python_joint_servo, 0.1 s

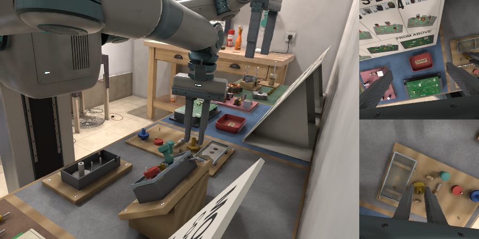R joints 100 3 -101 96 -81 79 -17, 524 101 43, 0 0 -100, -95 -32 0, 26. L joints 111 52 -85 97 -74 110 -131, 575 345 261, 0 0 -100, 0 -100 0, 128. Torso joints 580. Camera 820 -436 342, -50 78 -38, 82 57 8
right.servo_j([1.747, 0.058, -1.762, 1.683, -1.419, 1.374, -0.302])
right.gripper.move(0.026)
left.servo_j([1.934, 0.911, -1.476, 1.699, -1.290, 1.913, -2.294])
left.gripper.move(0.128)
torso.move(0.580)

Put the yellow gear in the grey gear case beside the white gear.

right.servo_j([1.747, 0.059, -1.762, 1.684, -1.418, 1.375, -0.303])
right.gripper.move(0.000)
